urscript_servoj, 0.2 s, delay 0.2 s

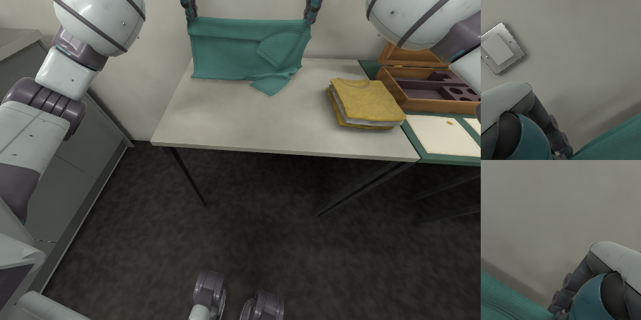R joints 122 23 -70 75 44 -62 42, 1027 0 210, 34 6 -94, 92 20 34, 0, tips 21 49 153, 32 64 155, 7 55 151. L joints 98 48 -34 92 35 -76 34, 941 422 212, 34 7 -94, -92 -19 -35, 0, tips 20 -46 153, 30 -63 155, 6 -61 153. Torso joints 275. Base. Head 17 57. Camera 246 21 411, 52 16 -84, 29 -96 0
servoj([2.1252, 0.3947, -1.2176, 1.3168, 0.7699, -1.0823, 0.7381]) # right
rq_move(255) # right
set_thumb([0.021, 0.049, 0.153]) # right
set_index([0.032, 0.064, 0.155]) # right
set_middle([0.007, 0.055, 0.151]) # right
servoj([1.7112, 0.8441, -0.5941, 1.6109, 0.6154, -1.3202, 0.5969]) # left
rq_move(255) # left
set_thumb([0.020, -0.046, 0.153]) # left
set_index([0.030, -0.063, 0.155]) # left
set_middle([0.006, -0.061, 0.153]) # left
set_torso([0.275])
set_base([0.000, 0.000, 0.0000])
set_head([0.2968, 0.9918])

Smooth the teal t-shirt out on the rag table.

servoj([2.1259, 0.3886, -1.2173, 1.3043, 0.7708, -1.0776, 0.7329]) # right
rq_move(254) # right
set_thumb([0.026, 0.081, 0.138]) # right
set_index([0.028, 0.041, 0.144]) # right
set_middle([0.007, 0.051, 0.149]) # right
servoj([1.7144, 0.8399, -0.5952, 1.6006, 0.6141, -1.3159, 0.5922]) # left
set_thumb([0.025, -0.078, 0.140]) # left
set_index([0.029, -0.040, 0.144]) # left
set_middle([0.007, -0.053, 0.149]) # left
